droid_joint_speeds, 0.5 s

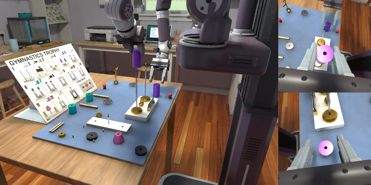R joints 35 51 42 96 65 40 -13, 283 -184 103, 1 71 -71, 100 0 0, 54. L joints 5 10 35 124 75 47 14, 308 50 304, -1 -71 -71, -100 1 0, 35. Torso joints 807. Base. Camera 41 790 471, 30 -86 -40, -94 -33 0

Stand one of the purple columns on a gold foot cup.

[0.00, 0.00, 0.00, 0.00, 0.00, 0.00, 0.00, 0.42, 0.00, 0.06, 0.05, -0.06, 0.05, -0.01, -0.06, 0.74, 0.000, 0.000, 0.000, 0.000]
